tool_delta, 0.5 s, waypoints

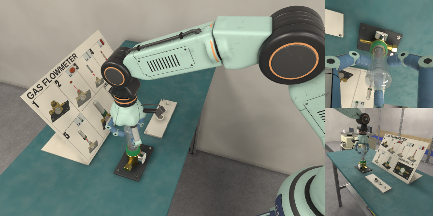R -95 575 472, 0 100 0, -56 0 -83, 32, tips 0 -25 132, 21 12 132, -20 11 132. Camera 704, 0 69 72, 100 0 0

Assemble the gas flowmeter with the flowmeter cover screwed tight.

R500500500500500528485t500504498i494497497m505497497
